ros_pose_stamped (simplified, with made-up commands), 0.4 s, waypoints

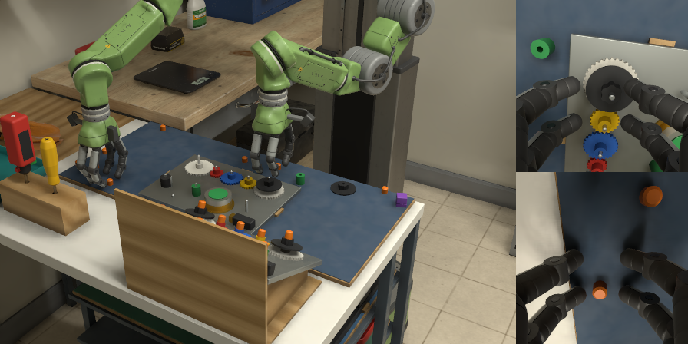R 681 -214 29, 1 0 -100, -99 -12 -1, 30, tips 19 -23 147, 18 23 146, -18 23 146, -18 -23 147. L 481 122 87, 0 0 -100, 98 22 0, 36, tips 18 26 146, 18 -26 146, -18 -26 146, -18 26 146. Base. Camera 1470 883 793, -67 -54 -50, -63 78 -1
right_pose: {position: {x: 0.6813, y: -0.2138, z: 0.0291}, orientation: {x: -0.749, y: 0.663, z: -0.003, w: 0.003}}
right_gripper: {position: 0.0300}
right_thumb: {thumb_x: 0.0185, thumb_y: -0.0228, thumb_z: 0.1468}
right_index: {index_x: 0.0184, index_y: 0.0232, index_z: 0.1463}
right_middle: {middle_x: -0.0184, middle_y: 0.0228, middle_z: 0.1465}
right_ring: {ring_x: -0.0184, ring_y: -0.0229, ring_z: 0.1467}
left_pose: {position: {x: 0.4815, y: 0.1216, z: 0.0871}, orientation: {x: 0.624, y: 0.782, z: -0.001, w: 0.000}}
left_gripper: {position: 0.0358}
left_thumb: {thumb_x: 0.0182, thumb_y: 0.0256, thumb_z: 0.1460}
left_index: {index_x: 0.0184, index_y: -0.0262, index_z: 0.1464}
left_middle: {middle_x: -0.0184, middle_y: -0.0256, middle_z: 0.1463}
left_ring: {ring_x: -0.0184, ring_y: 0.0257, ring_z: 0.1464}
base: {forward: 0.0000, left: 0.0000, turn_left: 0.000}

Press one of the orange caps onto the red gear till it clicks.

right_pose: {position: {x: 0.6838, y: -0.2135, z: 0.0277}, orientation: {x: -0.749, y: 0.663, z: -0.003, w: 0.003}}
right_gripper: {position: 0.0297}
right_index: {index_x: 0.0184, index_y: 0.0233, index_z: 0.1462}
right_middle: {middle_x: -0.0184, middle_y: 0.0227, middle_z: 0.1465}
right_ring: {ring_x: -0.0184, ring_y: -0.0228, ring_z: 0.1467}
left_pose: {position: {x: 0.4306, y: 0.1775, z: 0.0854}, orientation: {x: 0.628, y: 0.778, z: -0.002, w: -0.001}}
left_gripper: {position: 0.0355}
left_thumb: {thumb_x: 0.0182, thumb_y: 0.0255, thumb_z: 0.1460}
left_index: {index_x: 0.0184, index_y: -0.0263, index_z: 0.1463}
left_middle: {middle_x: -0.0184, middle_y: -0.0257, middle_z: 0.1462}
left_ring: {ring_x: -0.0184, ring_y: 0.0254, ring_z: 0.1466}
base: {forward: -0.0002, left: -0.0002, turn_left: 0.000}
